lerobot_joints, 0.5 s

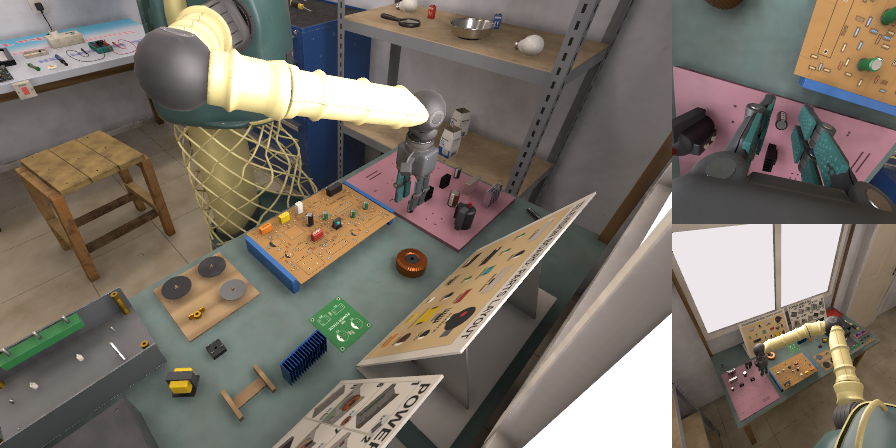R joints 117 68 49 111 94 72 -18, 654 -431 58, 0 0 -100, -84 54 0, 33. Torso joints 579. Base. Camera 644 -1177 629, -18 71 -68, 97 24 0
{"j1.pos": 117.2, "j2.pos": 67.8, "j3.pos": 49.2, "j4.pos": 111.5, "j5.pos": 94.0, "j6.pos": 72.4, "j7.pos": -17.8, "grip.pos": 29, "t1.pos": 578.9, "forward.pos": 0.0, "left.pos": 0.0, "turn_left.pos": 0.0}

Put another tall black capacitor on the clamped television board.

{"j1.pos": 116.6, "j2.pos": 67.8, "j3.pos": 48.9, "j4.pos": 111.5, "j5.pos": 93.5, "j6.pos": 71.5, "j7.pos": -17.2, "grip.pos": 26, "t1.pos": 578.8, "forward.pos": 0.0, "left.pos": 0.1, "turn_left.pos": 0.0}
